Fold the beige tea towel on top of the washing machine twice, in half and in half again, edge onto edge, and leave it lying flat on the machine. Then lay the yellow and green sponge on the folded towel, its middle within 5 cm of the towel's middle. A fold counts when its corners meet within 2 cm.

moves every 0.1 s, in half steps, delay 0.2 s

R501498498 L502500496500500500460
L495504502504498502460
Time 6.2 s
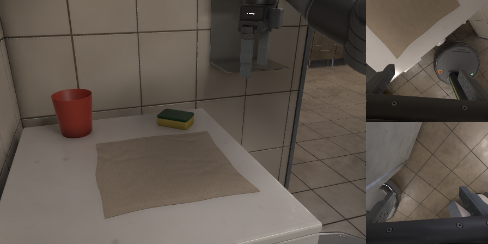C523 R626568658500600500546500589110e671512600 L538542419500600500546500589110e567515357

L483510507512496504460
L466522514518490505460
L445534524524484505460
L431542530525476504460
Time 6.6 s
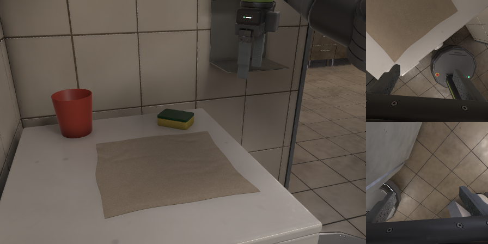C523 R626568658500600500546500589110e671512600 L535544420498600505544496590084e568514356

L426544532523472503467
L424544536518468500500
L426546537514466498500
L427546535509466496500
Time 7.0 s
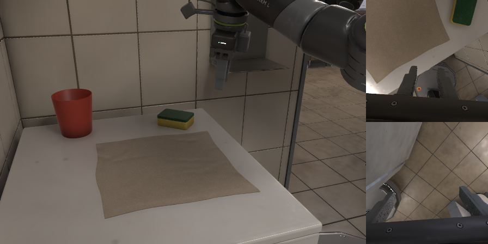C523 R626568658500600500546500589110e671512600 L519554427494597522527480594030e569522361

L427544533504466493500
L427544535497466492500
L429546534493466492500
L432548533488470492500
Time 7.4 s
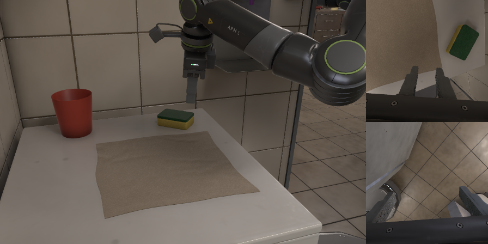C523 R626568658500600500546500589110e671512600 L503564435493596525500475597030e564532377

L433550531483474489500
L441550529480478490500
L453548523479484494500
L468538515479492496500
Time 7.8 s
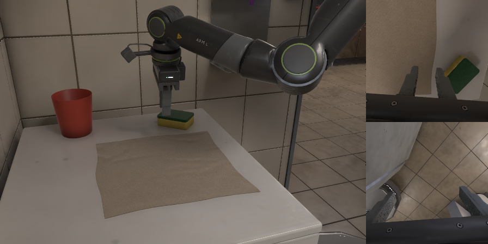C523 R626568658500600500546500589110e671512600 L487576442497599514478485596030e555536399

L482524509484496496500
L492512503491498500500
L498502499497500501500
hold
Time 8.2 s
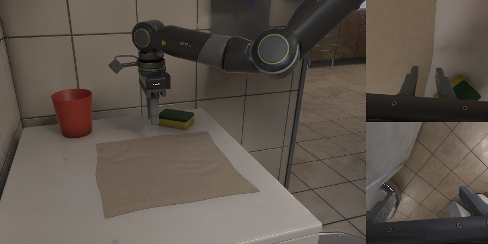C523 R626568658500600500546500589110e671512600 L481584446500600501472499596030e548533415

L500498496
hold
hold
hold
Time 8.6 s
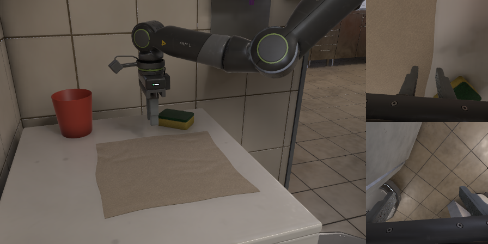C523 R626568658500600500546500589110e672512600 L480584446500600500472500596030e548533416

L502498496
hold
L502498496
L502498496
hold
L502502496
L501514498
L501526498
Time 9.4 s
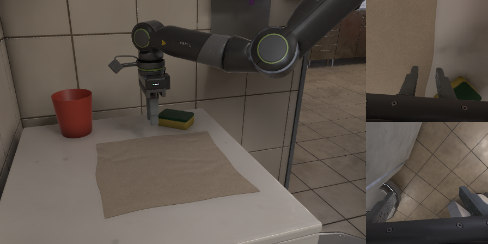C523 R626568658500600500546500589110e671512600 L480584446500600500472500596030e548533416

L501536498
L501540498497500501500
L501534498
L501524498
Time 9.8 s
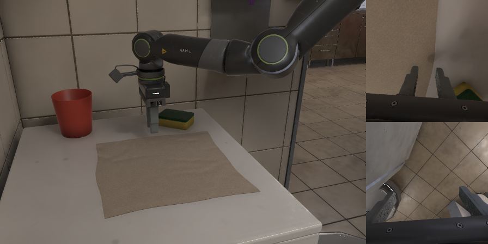C523 R626568658500600500546500589110e671512600 L480591445500600500472500596030e548533417

L502516496
L502510496
hold
hold
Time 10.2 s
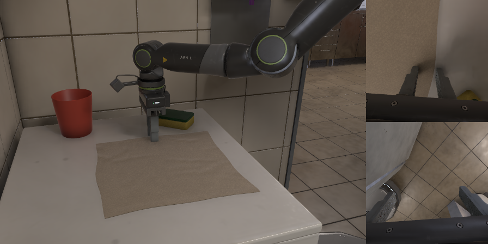C523 R626568658500600500546500589110e671512600 L480596446500600499472501596030e549534419

hold
L502504496503500499470
hold
hold
hold
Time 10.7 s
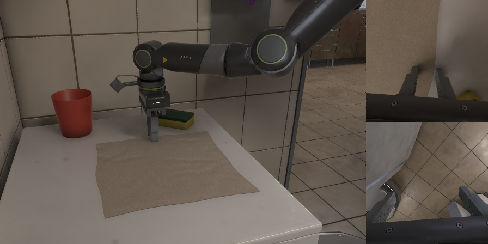C523 R626568658500600500546500589110e671512600 L480596446500600499472501596030e548534419

L503504499
hold
L504504497500500500500
hold
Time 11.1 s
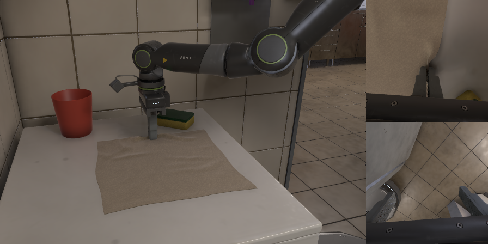C523 R626568658500600500546500589110e671512600 L480596445500600500472500596002e548534419

hold
L504492493508500502500
L505480485518500505500
L507460468534500508500
L514448451546500512500
L522458426554500514500
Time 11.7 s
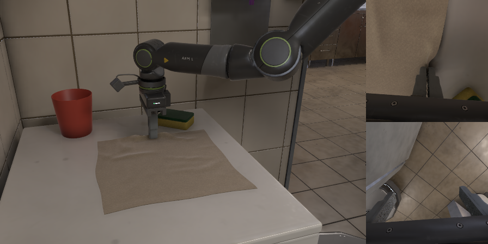C523 R626568658500600500546500589110e671512600 L480594445499600503472496596002e550535414

L530474405554500514500
L530484396541500512500
L528492395526500506500
L527496397516500504500
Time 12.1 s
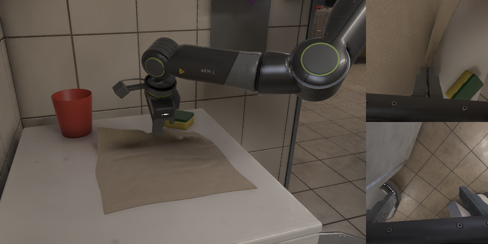C523 R626568658500600500546500589110e672512600 L485585429489591541474458587002e561534383

L528498400512500504500
L527498406508500502500
R504498497 L523496418506500501500
L517496444504500502500
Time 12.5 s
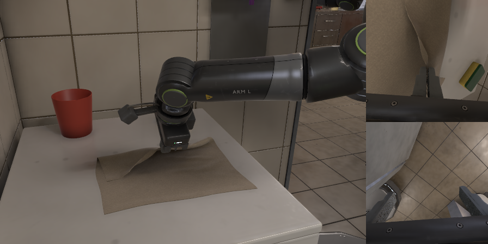C523 R626568658500600500546500589110e671512600 L491584407485583553476445580002e570525363

L512498468502500501500
L505500485
hold
hold
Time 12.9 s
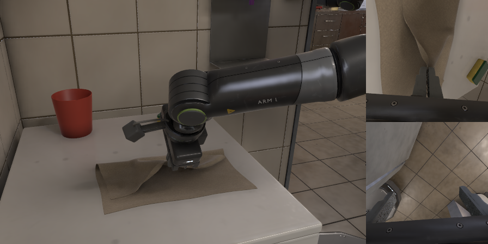C523 R626568658500600500546500589110e671512600 L495584393484581556477442578002e574519356

hold
L503498499502500501500
hold
L504500493
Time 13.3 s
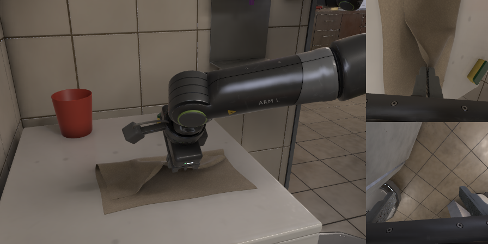C523 R626568658500600500546500589110e671512600 L495584393484581556477442578002e574519356

L508500484
L512508472
L516520459
L517530457
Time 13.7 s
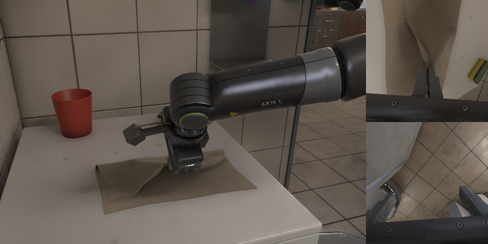C523 R626568658500600500546500589110e671512600 L495584391484581556477441578002e574519355

R501498498 L513532466
L509528478
L506518487
L504508496
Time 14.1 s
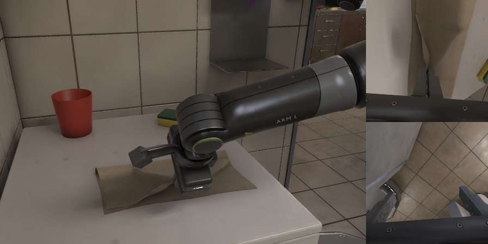C523 R626568658500600500546500589110e671512600 L498590383484581557477441577002e575519355

hold
hold
hold
hold
L501498498500500500526
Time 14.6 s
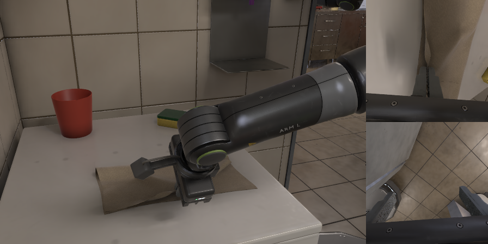C523 R626568658500600500546500589110e671512600 L499593381484581556477441578002e575521356

L500494496
L502492496
L504492497
L504490493
L504484487499500502500
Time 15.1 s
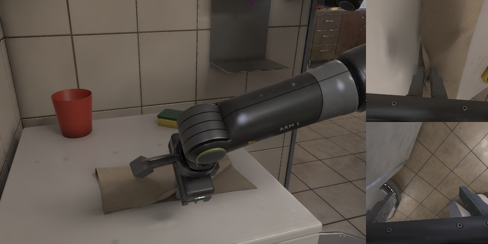C523 R626568658500600500546500589110e671512600 L499592381484581556477442578018e575520356

L509468482496492500500
L514454485490478497500
L517460502483464494500
L518472522479452489500
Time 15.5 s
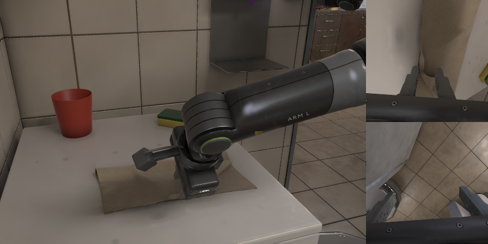C523 R626568658500600500546500589110e671512600 L500587378482583553473444578028e577516352

L514480534479446485500
L512484539479444483500
L511490546481442479500
L512494551482440478500
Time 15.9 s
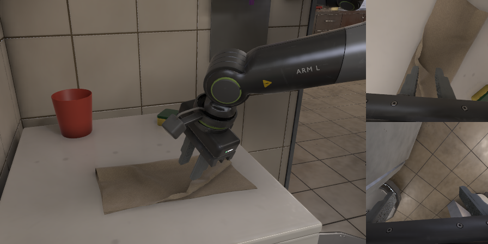C523 R626568658500600500546500589110e671512600 L503581383475592530441460570028e584509345

L512500555484440474500
L512508560485442472500
L512514557488446471500
L510516552493452474500
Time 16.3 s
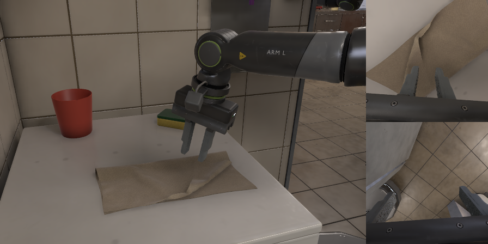C523 R626568658500600500546500589110e671512600 L505580393482598510413479544028e580520353

L507514539496466480500
L505510525498478486500
L505504512
L503500504501498498500
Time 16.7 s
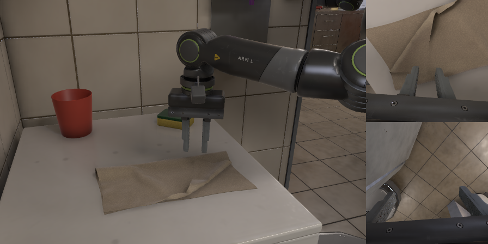C523 R626568658500600500546500589110e671512600 L507583405499600500401499512028e572533370

hold
hold
L503512490500498500500
L502524483
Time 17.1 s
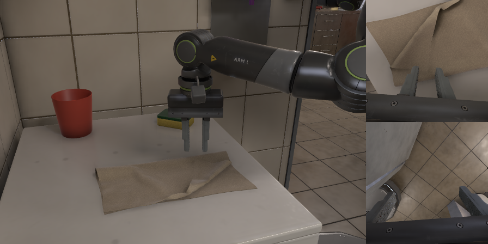C523 R626568658500600500546500589110e671512600 L507584407502600500400502507028e571534373

L503532481
L505534482
L504530488500500500500
L502524496
